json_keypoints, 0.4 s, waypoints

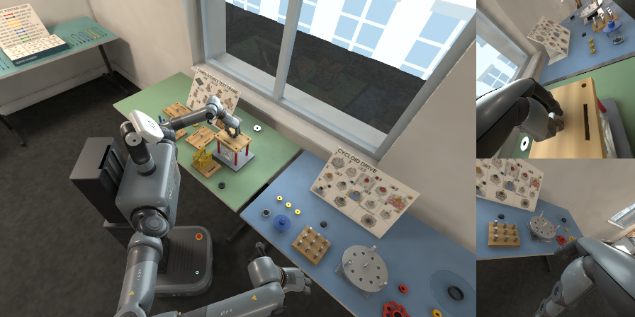R 539 -359 305, 0 0 -100, 100 0 0, 96, tips 17 -13 122, 29 106 123, 6 107 125, -18 107 121. L 385 453 190, 5 2 -100, -96 26 -4, 5, tips 17 -36 123, 24 -58 124, 6 -58 125, -14 -42 56. Base. Camera 337 -547 1207, 5 63 -78, 100 -5 3
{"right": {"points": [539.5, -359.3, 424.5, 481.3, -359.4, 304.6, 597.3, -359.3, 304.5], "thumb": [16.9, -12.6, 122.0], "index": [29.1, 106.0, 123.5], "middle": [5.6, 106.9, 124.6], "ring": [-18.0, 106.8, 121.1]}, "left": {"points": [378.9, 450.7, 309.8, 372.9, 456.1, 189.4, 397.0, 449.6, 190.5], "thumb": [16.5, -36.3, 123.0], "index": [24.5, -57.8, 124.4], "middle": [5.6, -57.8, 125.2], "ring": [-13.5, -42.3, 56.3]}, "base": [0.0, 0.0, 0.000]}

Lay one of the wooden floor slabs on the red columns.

{"right": {"points": [538.9, -360.0, 424.5, 480.9, -360.0, 304.5, 596.9, -360.0, 304.5]}, "left": {"points": [377.5, 448.7, 309.2, 375.0, 453.9, 189.0, 394.3, 448.9, 190.0], "thumb": [20.6, -66.4, 108.2], "index": [23.5, -41.7, 117.3], "middle": [5.6, -41.5, 117.0], "ring": [-13.4, -42.4, 56.3]}}
